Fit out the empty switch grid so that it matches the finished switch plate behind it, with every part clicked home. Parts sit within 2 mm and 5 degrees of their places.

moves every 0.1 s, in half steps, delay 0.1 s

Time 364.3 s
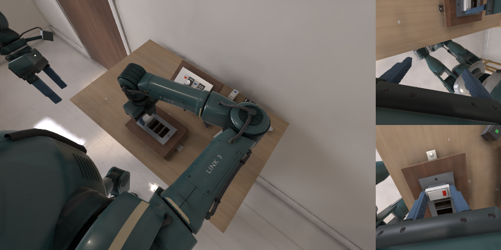C564 R468646325501600500560500580049e536587291 L403619332535588467541454422110e315580320

R501516498
R501516498
R501512498
R501512498
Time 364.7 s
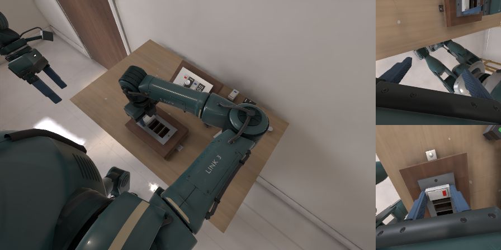C564 R468647326501600500560500580049e536588291 L403619332535588467541454422110e315580320

R501514498
R501516498
R501518498
R501516498
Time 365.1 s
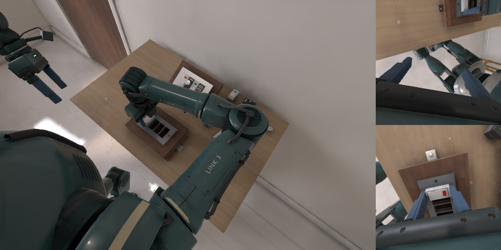C564 R468649326501600500560500580049e535589291 L403619332535588467541454422110e315580320

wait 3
R501510498
R501514498
hold
R501518498
R501520498
hold
R501522498
hold
hold
R501516498
R501512498
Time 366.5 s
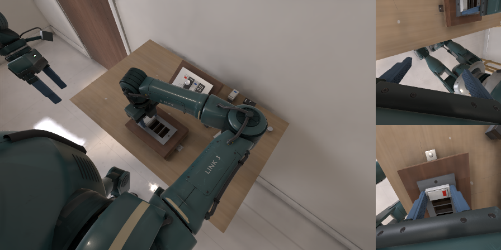C564 R468649326501600500560500580049e535589291 L403619332535588467541454422110e315580320

R501508498
R501502498
R501498498
R501494498
R501492498
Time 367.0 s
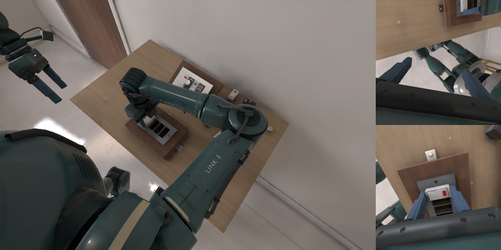C564 R468649326501600500560500580049e535589291 L403619333535587467541454422110e315580320

hold
hold
R501494498500500500515
hold
hold
